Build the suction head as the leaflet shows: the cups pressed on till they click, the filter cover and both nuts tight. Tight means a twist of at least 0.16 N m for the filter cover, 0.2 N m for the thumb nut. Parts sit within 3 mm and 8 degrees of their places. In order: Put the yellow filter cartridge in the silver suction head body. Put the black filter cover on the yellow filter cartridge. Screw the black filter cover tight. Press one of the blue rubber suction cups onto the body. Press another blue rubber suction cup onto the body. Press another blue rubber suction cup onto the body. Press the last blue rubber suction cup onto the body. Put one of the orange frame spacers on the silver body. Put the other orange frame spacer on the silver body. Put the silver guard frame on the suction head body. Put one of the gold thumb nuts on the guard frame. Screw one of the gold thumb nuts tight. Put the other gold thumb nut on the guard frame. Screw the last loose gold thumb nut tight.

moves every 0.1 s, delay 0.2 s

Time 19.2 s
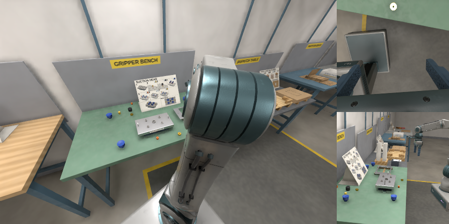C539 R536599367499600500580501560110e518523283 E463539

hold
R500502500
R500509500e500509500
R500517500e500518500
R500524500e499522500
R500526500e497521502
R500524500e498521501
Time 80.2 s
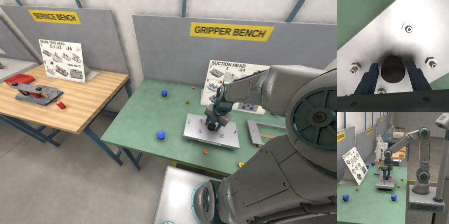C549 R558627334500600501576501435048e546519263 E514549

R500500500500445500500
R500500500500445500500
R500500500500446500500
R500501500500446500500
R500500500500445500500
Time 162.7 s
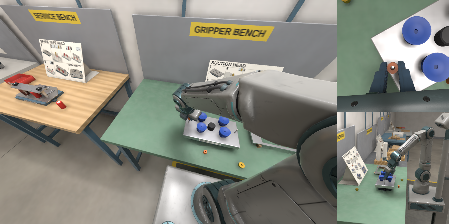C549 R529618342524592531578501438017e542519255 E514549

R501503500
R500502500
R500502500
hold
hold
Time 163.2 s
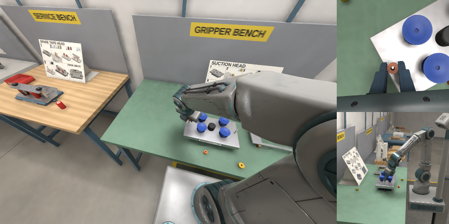C549 R529619342524592531579501438017e542519255 E514549

hold
R500502500
R500505500
R500508500
R499509500
R499509500
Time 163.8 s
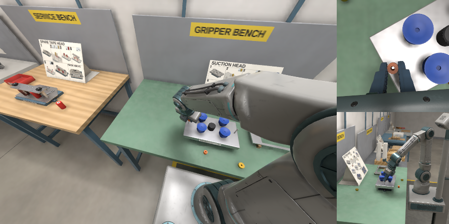C549 R529621342524592531578501438017e542519256 E514549

R499509499
R500512499
R500513500
R500507500
R500505500
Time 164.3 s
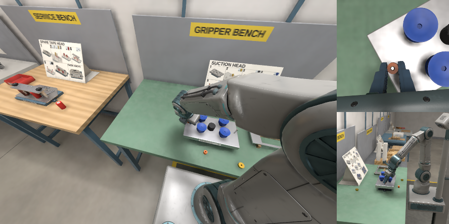C549 R529625342524592531578500438017e541519259 E514549

R500504500
R500503500
hold
hold
R500500500
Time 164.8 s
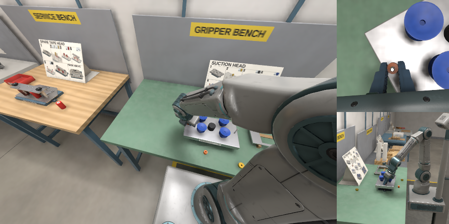C549 R529628342524592531578501438017e541519262 E514549

hold
R500500500500500500519
hold
hold
hold
R500498500
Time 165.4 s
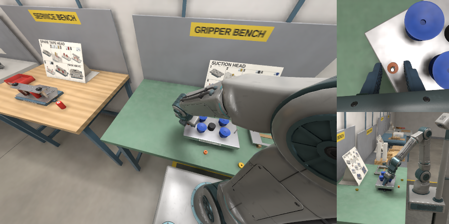C549 R529629342524592531579501438036e541519262 E514549

R499490499
R499481499
R499472498500499500500
R499468497498498501500
R500470494495495503500
R501476493493492505500
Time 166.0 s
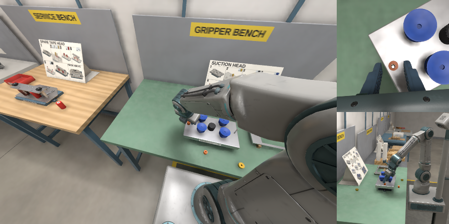C549 R528621341524592531579501439036e542519256 E514549

R501483493494493505500
R500489495496495503500
R499495498498497501500
hold
hold
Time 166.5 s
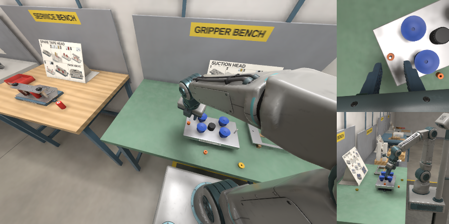C549 R528609338514596525585501447036e544519248 E514549

B499500500
B490500500
B475500500
R500499497 B461500501
B453500501
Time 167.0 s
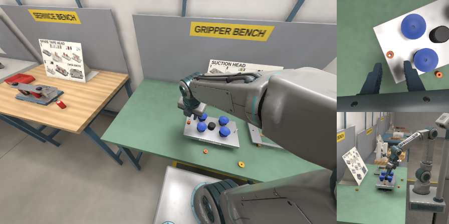C549 R528609338514596524585501448036e545519248 E514549

B453500501
B462500501
B478500501
hold
hold
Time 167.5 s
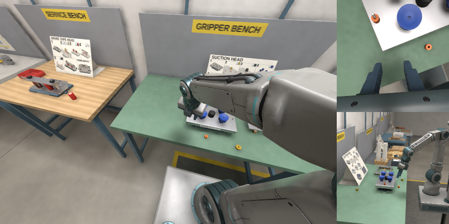C549 R528609338514596525585501448036e545519249 E514549

hold
hold
hold
hold
R508504498498497501500
R518509495495494502500
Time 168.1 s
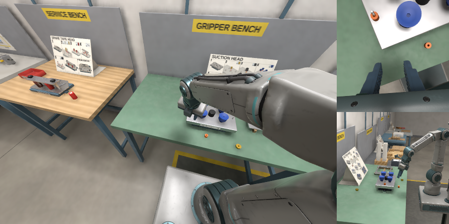C549 R528609338514596524585501448036e545519247 E514549

R526513491492492504500
R530516488490490504500
R532517487490489504500
R532517488490489504500
R530520490491490504500
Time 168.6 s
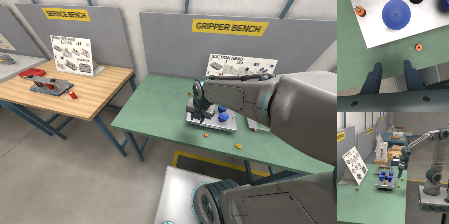C549 R536613335508598517590500456036e546519248 E514549

R527525493493491503500
R520531497495494502500
R513535500497497500500
R507530501
R503520500
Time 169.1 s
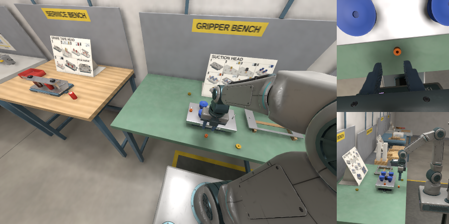C549 R553627330499600502597502474036e546519258 E514549

R501511499
R500506500
hold
R500501500
hold
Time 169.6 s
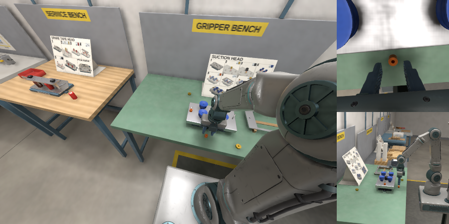C549 R555637330499600500597501475036e545520266 E514549

hold
hold
R500504500
R500509500
R500514500
R500516500
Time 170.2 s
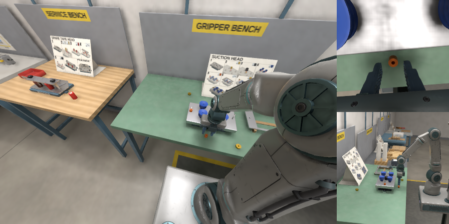C549 R555638330499600501597501475036e545520267 E514549

R501513500
R501509500
R500504500
hold
hold
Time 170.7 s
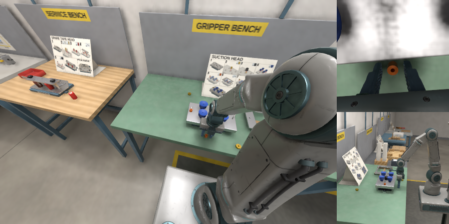C549 R555645330499600500597501475036e545521273 E514549

R500500500500500500464
hold
hold
hold
hold
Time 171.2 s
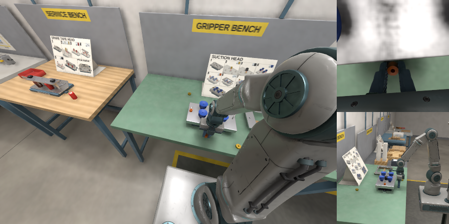C549 R555645330500600500597501475017e545521273 E514549

hold
R500489500
R500478501
R502467501
R503462501
R504459501
R505460501
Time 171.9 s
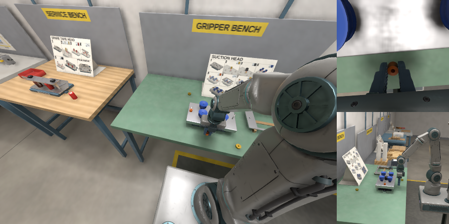C549 R555637331500600501597501475017e545520266 E514549

R511465505
R518471510
R526479515
R533485517
R536489519
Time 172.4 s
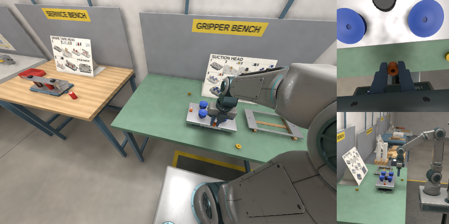C549 R560617333499600501597501475017e546519256 E514549

R537493520
R537497521
R538499520
R537503519
R534507518
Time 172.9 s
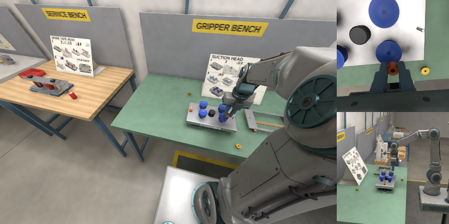C549 R579612343499600500597501475017e548520268 E514549

R525509513
R515509507
R506507502
R502505501
R500503500
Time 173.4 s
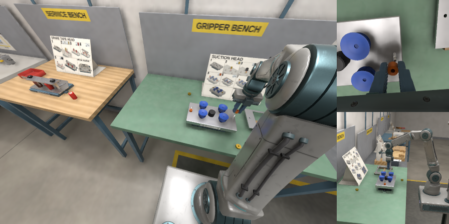C549 R594615351499600500597501475017e551523281 E514549

R500503499
hold
hold
hold
R500501500
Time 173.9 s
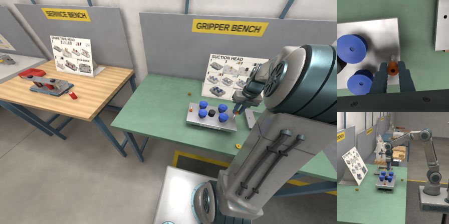C549 R594617351500600500597501475017e552524282 E514549

R500502500
R500503499
R500503499
R500503500
R499503500
R500503500
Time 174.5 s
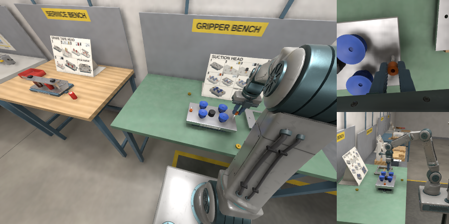C549 R594618350500600501597501475017e552524282 E514549

R500502500
R500502501
R500502500
R500502500
hold
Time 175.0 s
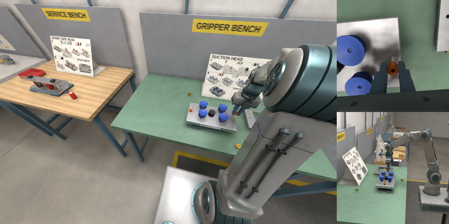C549 R594619351499600500597501475017e552524283 E514549

hold
hold
R500502500
R500504500
R500507499
R500509499
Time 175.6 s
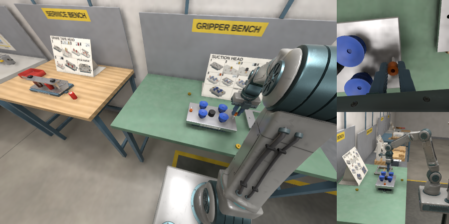C549 R594620351500600501597501475017e552524283 E514549

R500510499
R500510500
R500512499
R500513499
R500507499
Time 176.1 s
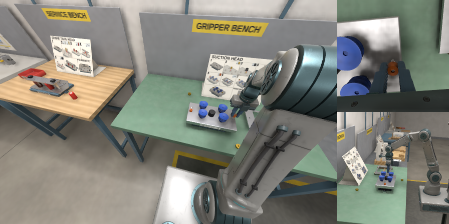C549 R594624351500600501597500475017e552525285 E514549

R500505500
R500504500
R500502500
hold
hold
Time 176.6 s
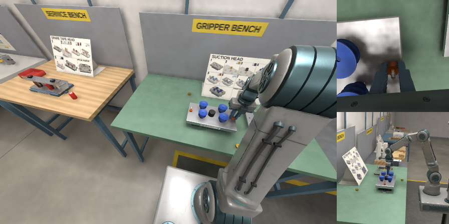C549 R594628350499600500597501475017e553525287 E514549

hold
R500500500500500500519
hold
hold
hold
R500494500
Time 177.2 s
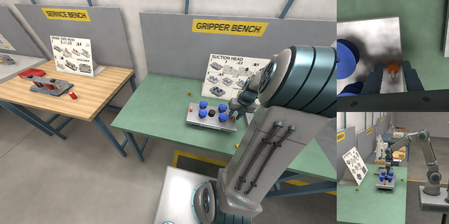C549 R594629350499600500597501475036e553526287 E514549

R500484500
R502474500
R506468499
R517472499
R530482499
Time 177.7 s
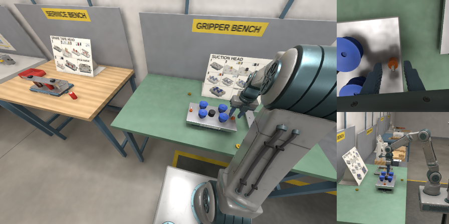C549 R595622350500600501597501475036e552524284 E514549

R539493499500500501532e509506514
R543499497
R543502497
R544504497
R544506497
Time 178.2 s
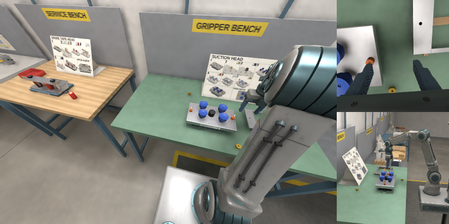C549 R610614349499600501597502475068e556526287 E514549

R544505496
R544505496
R543505496
R542506497
R543505498
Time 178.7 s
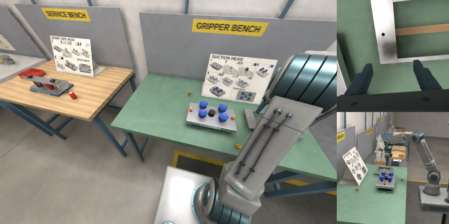C549 R634616348498600501597502475068e568532296 E514549

R543506498
R543506498
R542507497
R542507497
R543510498
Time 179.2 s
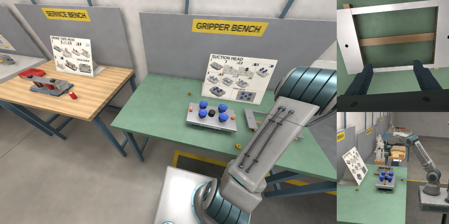C549 R657619346498600500597502475068e583542302 E514549

R542512498
R539516498
R535519498
R526520499
R513518499
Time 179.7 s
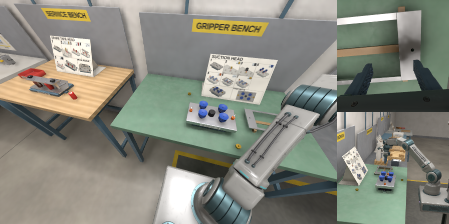C549 R679625345498600500597502475068e601558305 E514549

R504513500
R500509500
R500505500
R500502500
hold
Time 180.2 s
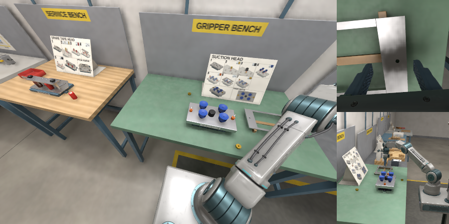C549 R686634344499600501597502475068e608566306 E514549

hold
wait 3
R501505500
R502510500
R502516500
R501518500
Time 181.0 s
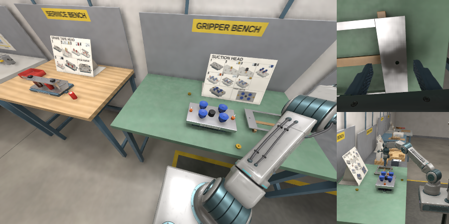C549 R686635344499600501597501475068e608566306 E514549

R500516500
R500510499e498503504
R500504499
hold
hold
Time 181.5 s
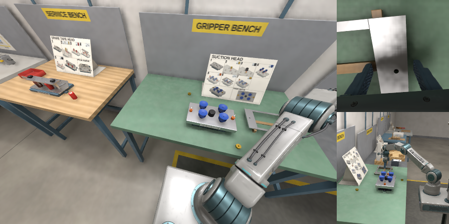C549 R687643344499600501597501475068e608569307 E514549

R500500500500500500460
R500500501500500500460
R500500500500500500460
R500500500500500500490
R500500500500500500490
R500500500500500500490
hold
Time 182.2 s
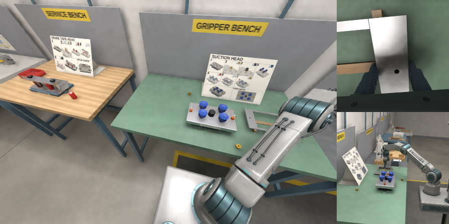C549 R687643344499600501597501475048e608569308 E514549

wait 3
R500499500
R500498500
R500497500
R500496500
R499496500
R499496500
R499496499
R499496499
hold
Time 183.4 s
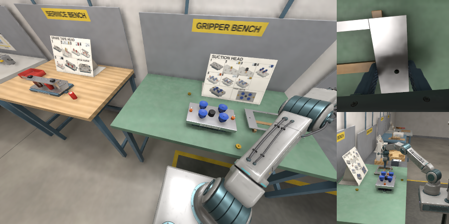C549 R687642344500600500597500475048e608568308 E514549

hold
hold
R499496500
R499494500
R498489499
R498486499501500502500
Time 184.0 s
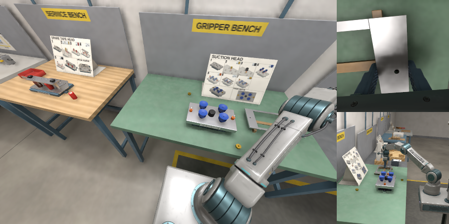C549 R687641344500600500597500475048e607568307 E514549

R497480499501500503500
R497475499
R495472499
R492473499501500502500
R487477500
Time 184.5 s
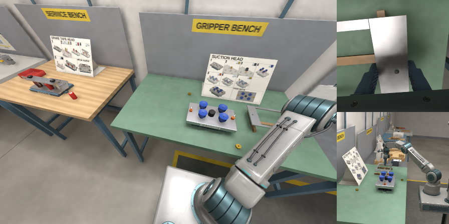C549 R686634344499600501597502475048e607566306 E514549

R482480500
R478481500
R477482500
R476483501
R475484501
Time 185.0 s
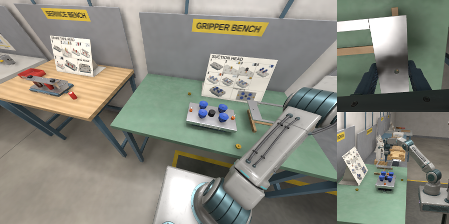C549 R680622343498600501597502475048e600557304 E514549

R474487502
R474491502
R473495502
R471496502
R471497502
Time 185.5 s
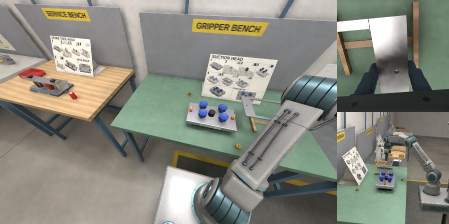C549 R666615344498600501597502475048e589546302 E514549

R472497502
R472498502
R471498502e480489497
R471498502
R471499502
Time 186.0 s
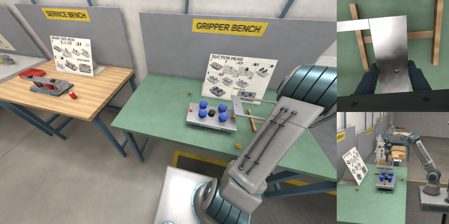C549 R651614346498600501597502475048e579538299 E514549

R472499502
R472498502
R472498502
R471498501
R471498502
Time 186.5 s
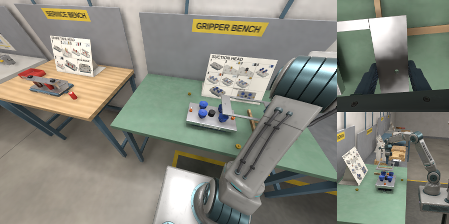C549 R637614347499600501597502475048e568533296 E514549

R472499503
R472499502
R471498502
R471498502
R472499502
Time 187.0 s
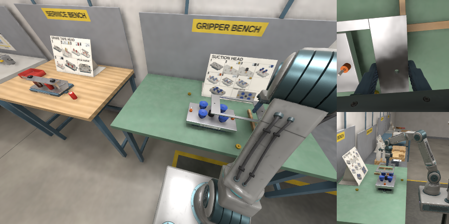C549 R622614348498600501597502475048e561528291 E514549

R472499502
R472499503
R472499502
R472500502500499503500
R473501502
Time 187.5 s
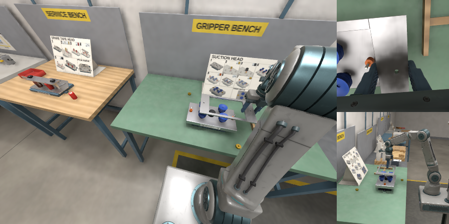C549 R607614350498600501597502475048e555525285 E514549

R476503503
R482503502
R489503502
R495502501
R498502500
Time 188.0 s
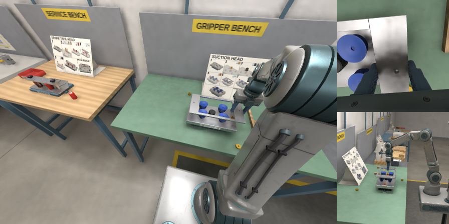C549 R594616351498600501597503476048e552524282 E514549

R499501499
R500500499
hold
R500499500
hold
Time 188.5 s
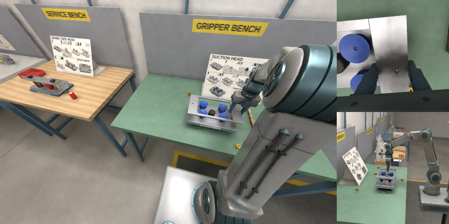C549 R593618351497600501597503476048e551524282 E514549

hold
hold
hold
hold
R498498500
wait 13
R500500499500501501500
R501501499
R501502499
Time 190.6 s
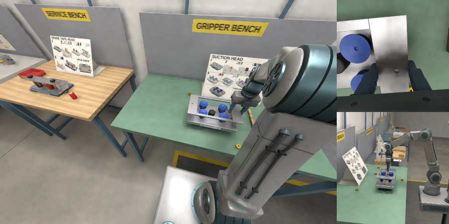C549 R593617351497600501597503476048e551524282 E514549

R501503499501500501500
R500503499
R499503500500500501500
R499503500
R499502500
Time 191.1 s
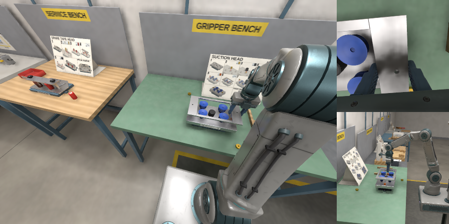C549 R593619351499600501597502475048e551524283 E514549

R499501500
hold
hold
R499499499
hold
